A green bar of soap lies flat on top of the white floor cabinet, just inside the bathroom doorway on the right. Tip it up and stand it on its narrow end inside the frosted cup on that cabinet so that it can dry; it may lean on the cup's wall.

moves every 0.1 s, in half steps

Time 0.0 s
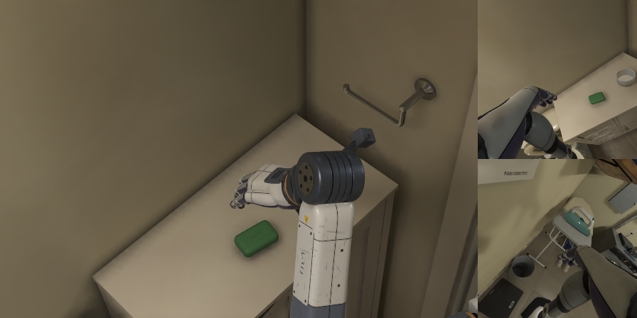C551 R613785572500600500427500568096t515488623i521606624m504606625r487607622l472604602e710734530 L497758425500600500573500432096t515512623i521394624m504394625r487393622l472396602e509773356

hold
Lm500502500
Li498500500m500519499r500511501l500502501
Li496500500m500544485r500542494l502524507
Li495500500m501555462r502563467l506554496
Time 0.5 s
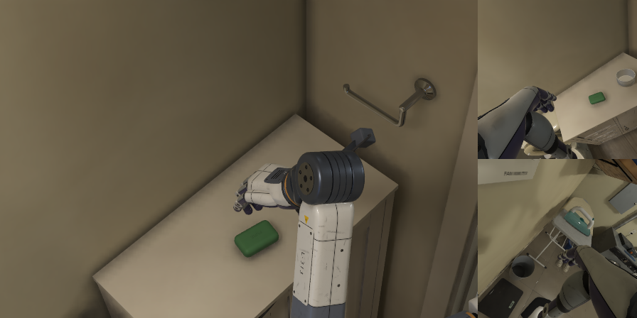C551 R613785572500600500427500568096t515488623i521606624m504606625r487607622l472604602e710734530 L497758425500600500573500432086t515512623i518395624m504428617r487423620l473411608e509773356

Lm502541456r503551448l507561468
Li498500500m502518469l505539455
Lm501504487l501511465
Lm500501494l500500486
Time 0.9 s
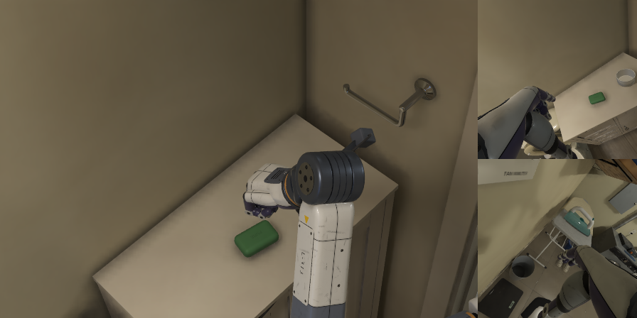C551 R613785572500600500427500568096t515488623i521606624m504606625r487607622l472604602e710734530 L497758425500600500573500432072t515512623i516395624m506456578r490461571l478462564e509773356

Lt500499500i500501500m500500496r500499495l500499493
L495512507503502497500t500488501i500511501m500500497e504504489
L487532517505504493500t500491501i500509501e510504474
L476556529509506488500t500492501i500508501e518508453
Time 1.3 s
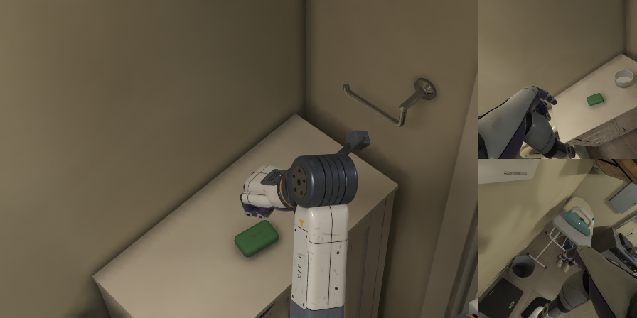C551 R613785572500600500427500568096t515488623i521606624m504606625r487607622l472604602e710734530 L496762428503600502572499430057t515503624i516404625m506456575r490460566l478461559e510774354

L467572537512508485500t500498500e520512454
L459582544515508482500t500489501i500512501m500500498r500500499e517520468
L458586548516508480500t500498500i500501500m500500499e509534486
L455588551518510481500t500487500i500512500m500500498r500500498l501499499e505544498
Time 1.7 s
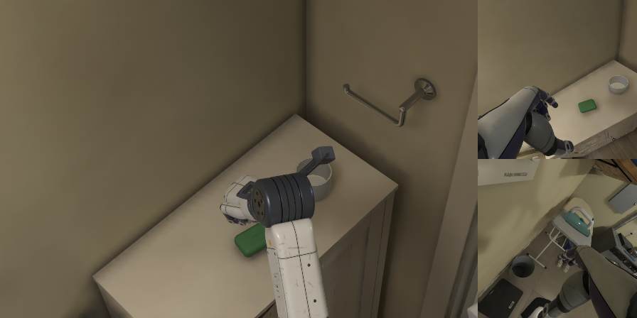C551 R613785572500600500427500568096t515488623i521606624m504606625r487607622l472604602e710733530 L489777437516598511568497426048t515497625i516411626m506456573r490460566l478461559e512777348

L455590551518510481500t500502499i500496499m500500501r500500501l501500500e503552510
L455588551517510483500r500500501l500500501e501546515
L457590550517508483500e501544520
L460594549517510483500t500503500
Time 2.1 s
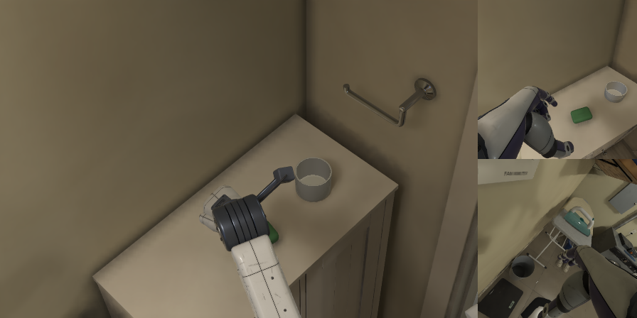C551 R613785572500600500427500568096t515488623i521606624m504606625r487607622l472604602e709734530 L482793446527594519563497422049t515497624i516409625m506456574r490460566l479461560e513786351

L462592550516510480500
L462594548516510480500
L466596549516508480500
L472596545517508483500
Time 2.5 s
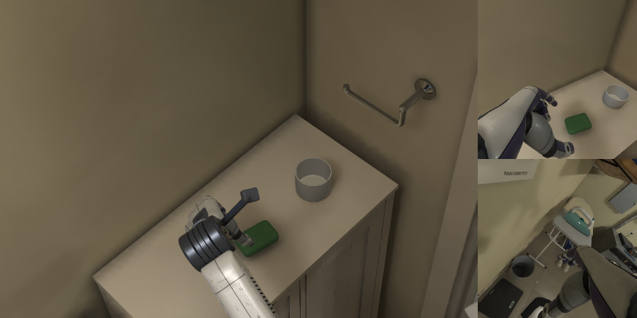C551 R613785572500600500427500568096t515488623i521606624m504606625r487607622l472604602e709734530 L474813457543586527556498417051t515498624i516408625m506456574r490460566l478461560e513796359

L478592541515508484500
L483578532514506486500
L490564526511506489500
L494540515507504494500
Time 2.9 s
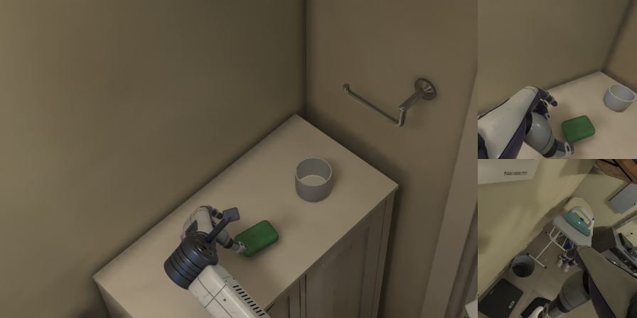C551 R612785572500600500427500568096t515488623i521606624m504606625r487607622l472604602e709734530 L472827463552579532552500415051t515498624i516408625m506456574r490460566l478461560e514805368

L497520507
hold
hold
L503502499
L506514502
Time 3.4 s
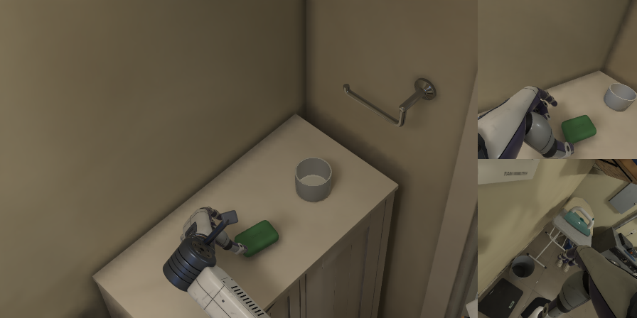C551 R613785572500600500427500568096t515488623i521606624m504606625r487607622l472604602e709734530 L472828464552579532552500415051t515498624i516408625m506456574r490460566l478461560e514806369

L510530506500498500500
L515546510
L517556511
L515556510
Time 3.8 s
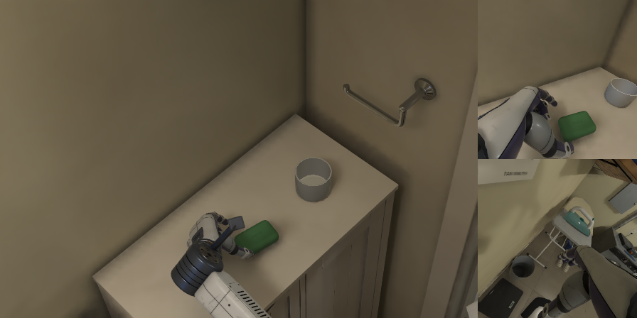C551 R613785572500600500427500568096t515488623i521606624m504606625r487607622l472604602e710734530 L474836465552579533553500415051t515498624i516408625m506456574r490460566l478461560e516810369

L514550508
L512538507
L509528505
L505514504
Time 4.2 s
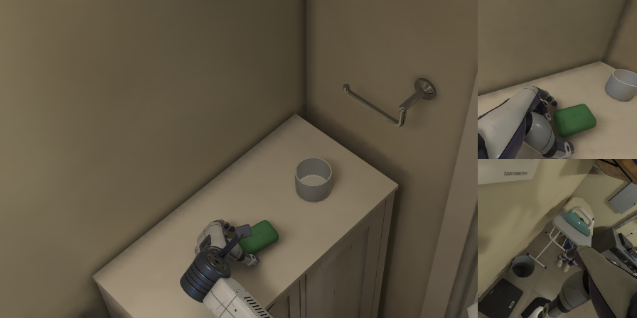C551 R613785572500600500427500568096t515488623i521606624m504606625r487607622l472604602e710734530 L477844466552579532553500415051t515498624i516408625m506456574r490460566l478461560e518813369

hold
hold
hold
Lt500493500i500508500
Lt500487500i500514500
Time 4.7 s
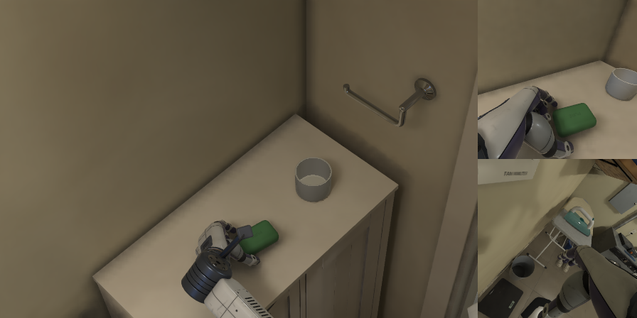C551 R613785572500600500427500568096t515488623i521606624m504606625r487607622l472604602e710734530 L477845467552579533553500415045t515495624i516413625m506456574r490460566l478461560e518813369

Lt500487500i500514500
Lt500489500i500513500
Lt499500500i500501500
Lt501486499i501515498m500500499r500500498l501500499
Lt502468493i503531492m500500497r500500497l501500497
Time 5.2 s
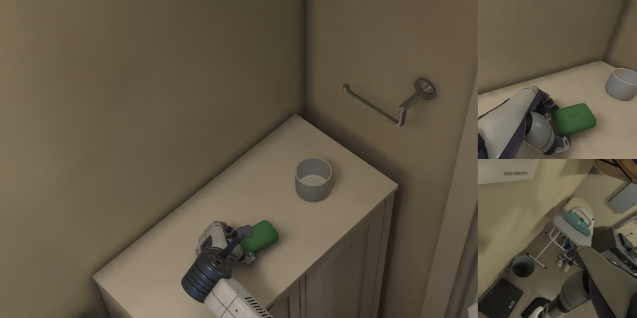C551 R613785572500600500427500568096t515488623i521606624m504606625r487607622l472604602e710734530 L477845467552579533553500415032t515487625i515423625m506456574r490460565l479461559e518813369

Lt504455486i505542484
L500498500i506541484m500500497r500500497l501500497
L500484500t504454484i506544482m500500497r500500497l501500497e493488495
L502468501501502503500m500500497r500500497
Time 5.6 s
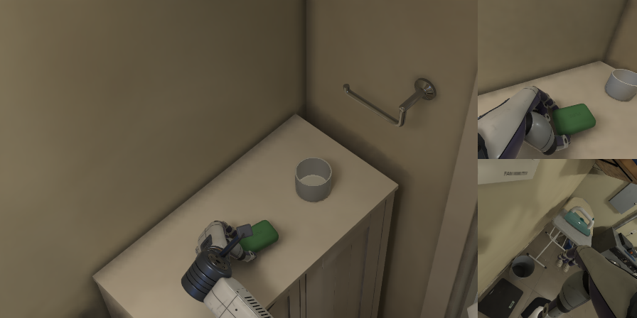C551 R612785572500600500427500568096t515488623i521606624m504606625r487607622l472604602e710734530 L477843467552579532553500415030t515485624i515423625m506456570r490460561l480461555e518813369

L505458504502508511500t505455484m500500497r500500497l500500498
L508456507503514520500i507545482m500500497r500500497l500500498
L511454511504518527500
L515454512505520532500m500500497r499499498l500499498
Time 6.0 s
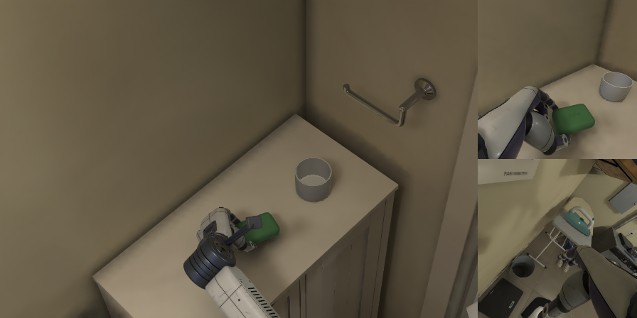C551 R613785572500600500427500568096t515488623i521606624m504606625r487607622l472604602e709734530 L478835468543585530544509411030t515484624i514422625m506456566r491460558l479461553e516810368

L520454514506522534500
L523456517506524534500
L526458521504524534500m500499498r500499499l500499499
L526460523504522534500
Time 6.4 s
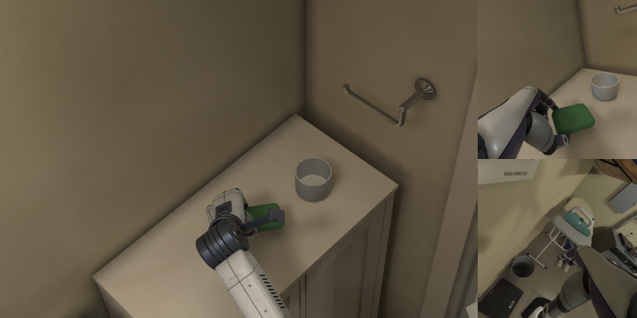C551 R613785572500600500427500568096t515488623i521606624m504606625r487607622l472604602e709734530 L482827471527592527526520406030t515484624i514422625m506456563r490459557l479459552e515808368

L529462524504522534500
L531464525506522534500t504456484r500499499l500499499
L533468526505522532500
L534470528506522534500
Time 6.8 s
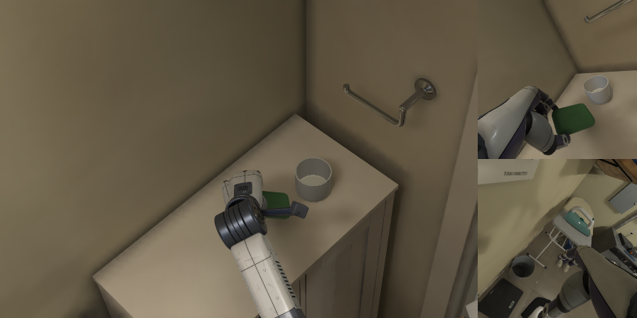C551 R613785572500600500427500568096t515488623i521606624m504606625r487607622l472604602e709734530 L487821476511595528509527404030t515484624i514422625m506455563r490458556l478458551e515807369

L535472531506522534500
L538474530504522534500
L538476530504524534500
L538480530504522534500
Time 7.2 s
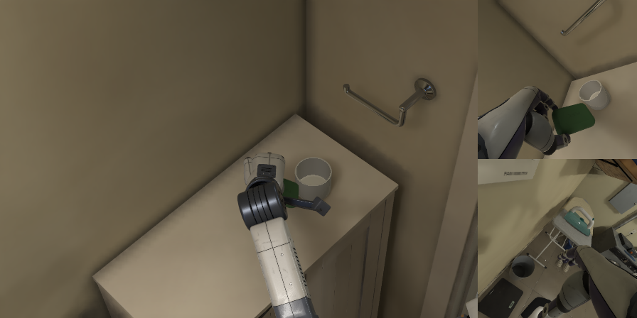C551 R613785572500600500427500568096t515488623i521606624m504606625r487607622l472604602e709734530 L494816482491595531484530406030t515484624i514422625m506455563r490458556l478458551e514806372

L537482531506522534500
L539482532505522532500
L539486532505522532500t503456484r500499500
L539488532504522534500
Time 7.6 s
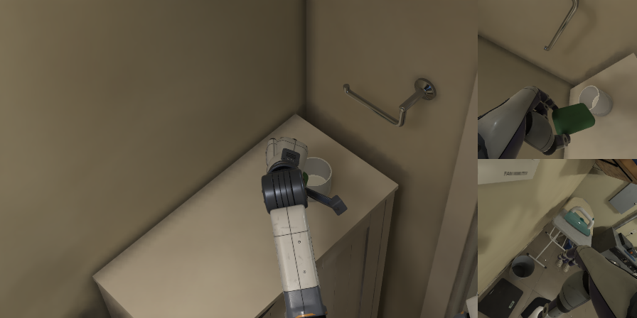C551 R613785572500600500427500568096t515488623i521606624m504606625r487607622l472604602e709734530 L501813489475589537464527411030t515484624i514422625m506455563r490457556l478458551e513807375

L537490531506522534500
L538490530506524534500
L536494529504522534500
L536496529504522534500
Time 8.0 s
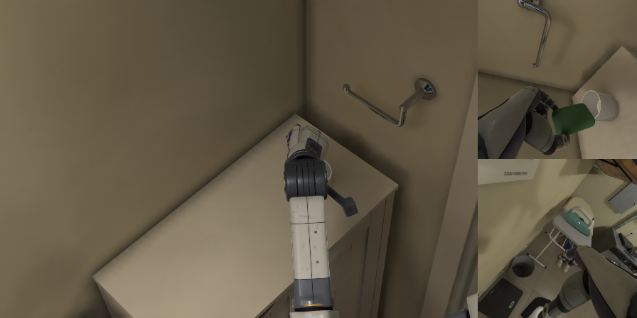C551 R613785572500600500427500568096t515488623i521606624m504606625r487607622l472604602e709734530 L508811495461581545446519418030t515484624i514422625m506455563r490457556l478458551e513807379

L534498528504522534500
L533500526506522534500
L531502525504522534500
L530504522505522532500
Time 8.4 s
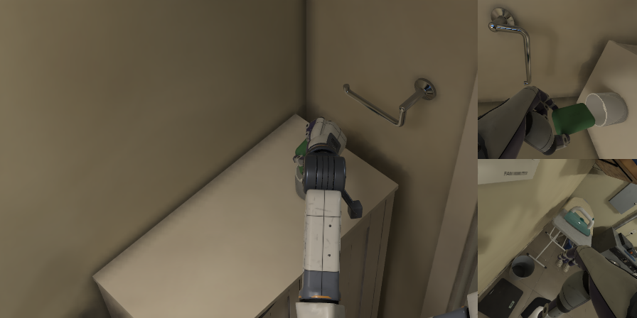C551 R613785572500600500427500568096t515488623i521606624m504606625r487607622l472604602e709734530 L514811500451569554431508428030t515484624i514422625m506455563r490457556l478458551e514808383

L523504519503518527500
L517504513503514520500
L510502508502508511500
hold
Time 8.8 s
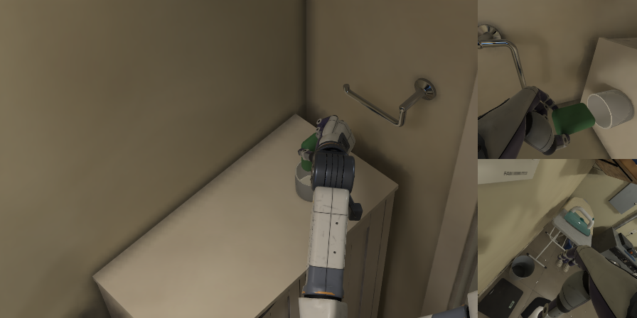C551 R613785572500600500427500568096t515488623i521606624m504606625r487607622l472604602e709734530 L516811503448562559425500434030t515484624i514422625m506455563r490457556l478458551e514808384

Lt503457484i508547481
hold
hold
L500512496
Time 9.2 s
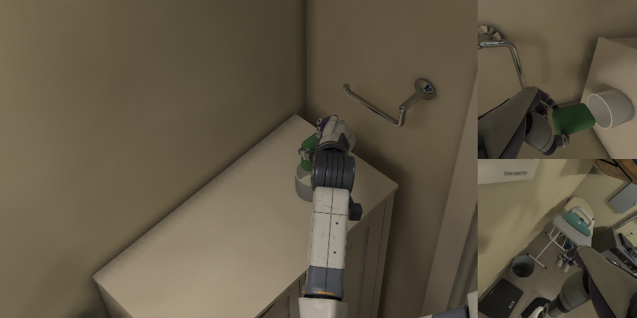C551 R613785572500600500427500568096t515488623i521606624m504606625r487607622l472604602e709734530 L516811503448562559425500434030t514483624i515421625m506455563r490457556l478458551e514808384

L500524494
L503538493500502500500
L502544494
L501554496
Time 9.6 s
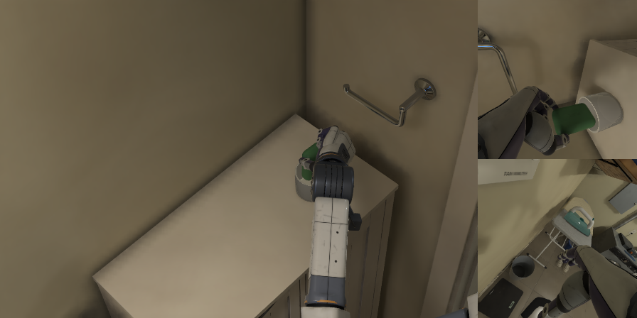C551 R613785572500600500427500568096t515488623i521606624m504606625r487607622l472604602e710734530 L517819502449562560424500435030t514483624i515421625m506455563r490457556l478458551e515810382

L501556498
L500552500
L500542500
L500530500
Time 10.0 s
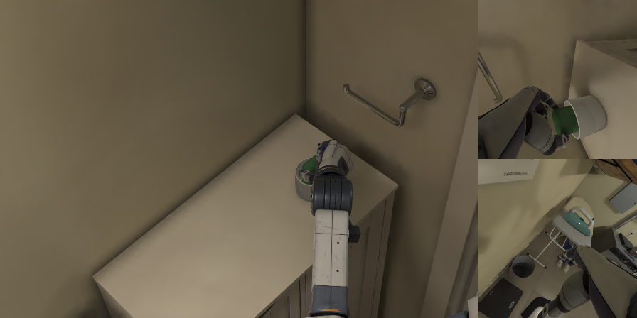C551 R613785572500600500427500568096t515488623i521606624m504606625r487607622l472604602e710734530 L517828502449562560424500435030t514483624i515421625m506455563r490457556l478458551e517814380

L500522500
L500512500
hold
L501502498498500499500
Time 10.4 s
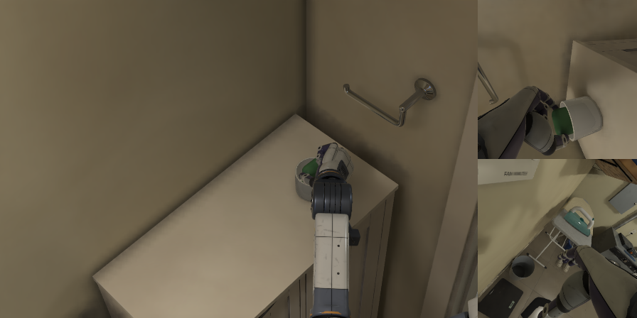C551 R613785572500600500427500568096t515488623i521606624m504606625r487607622l472604602e710734530 L517830502449561560424500435030t513483624i515421625m506455563r490457556l478458551e518815379

L500502500
hold
Lt502477495i503526494
Lt500501500i500501500
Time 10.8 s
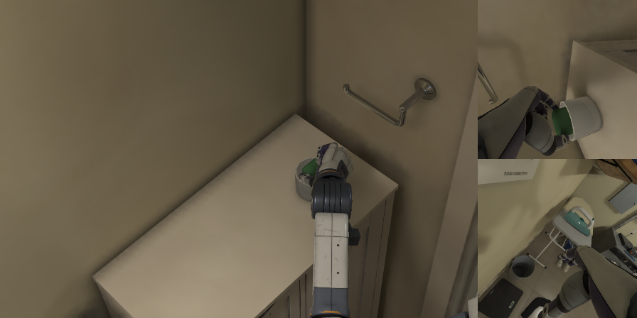C551 R613785572500600500427500568096t515488623i521606624m504606625r487607622l472604602e710734530 L517830502449562559424500435031t513484624i514422625m506455563r490457556l478458551e518815379

Lt500502500i500497500
Lt500503500i501495500
Lt501511499i501490500m500501503r500501502l500501501
Lt502514499i501487500m500500506r500502504l501502505
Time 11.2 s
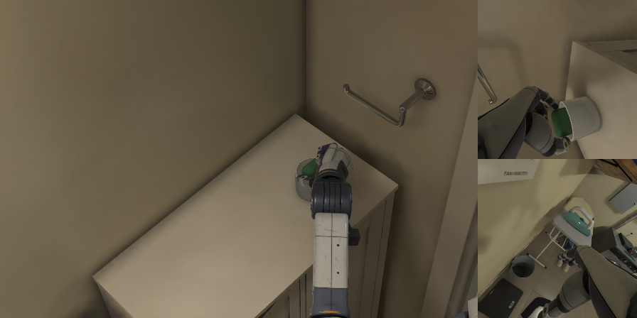C551 R613785572500600500427500568096t515488623i521606624m504606625r487607622l472604602e709734530 L517830502449562559424500435039t513489624i515416625m506456563r490457556l478458551e518815379

Lt501509500i500494500m500500506r500501503l500501504
Lt501502501m500500506r500501506l501502504
L500490500t501498501i500503500m500501505l500501504
L503476499m500501504r500501505l501501504
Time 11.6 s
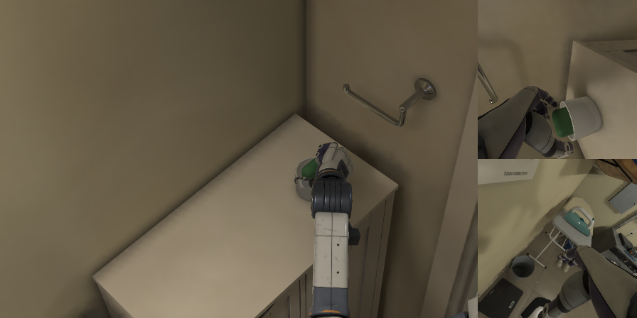C551 R613785572500600500427500568096t515488623i521606624m504606625r487607622l472604602e709734530 L517829502449562559424500435049t515497624i515410625m506456572r490459563l478461557e518815379

L505456493t500498500i500501500r500500502
L511436487m500500501r500500502
L517418479m500500501l500500501
L527406470
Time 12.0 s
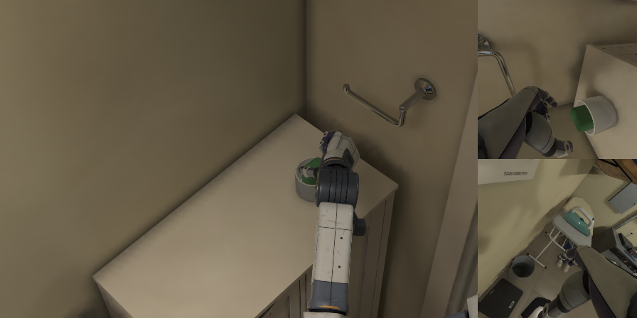C551 R613785572500600500427500568096t515488623i521606624m504606625r487607622l472604602e709734530 L519819499449562559424500435047t515496624i515411625m506457574r490460566l479461559e515811379

L530410466
L527422468
L519448477
L511474489
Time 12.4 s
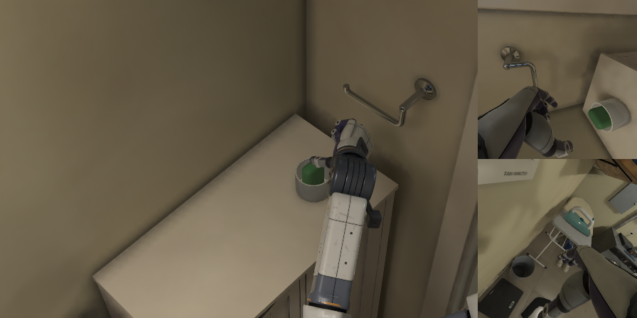C551 R613785572500600500427500568096t515488623i521606624m504606625r487607622l472604602e710734530 L524803493449562559424500435047t515496624i515411625m506457574r490459566l479461559e512805378

hold
hold
hold
hold
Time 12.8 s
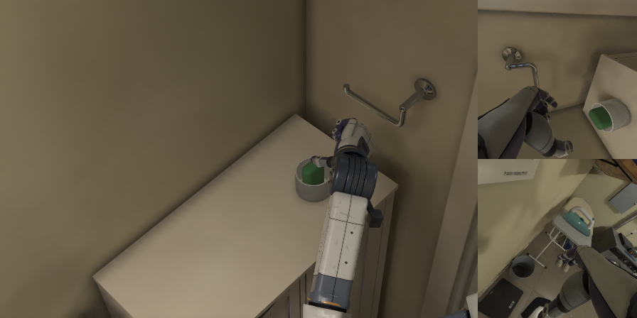C551 R613785572500600500427500568096t515488623i521606624m504606625r487607622l472604602e710734530 L524803493449562559424500435047t515496624i515411625m506457574r490459566l479461559e512804378

hold
hold
hold
hold
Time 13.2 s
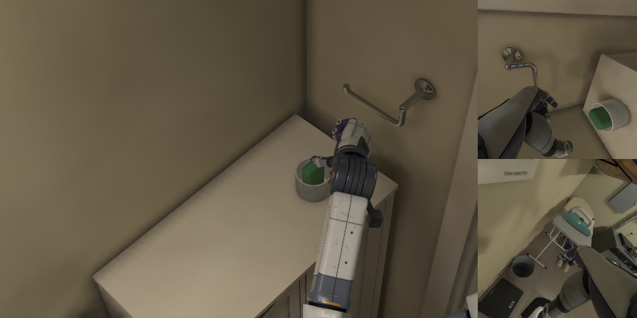C551 R613785572500600500427500568096t515488623i521606624m504606625r487607622l472604602e709734530 L524803493449562559424500435047t515496624i515411625m506457574r490459566l479461559e512804378

done
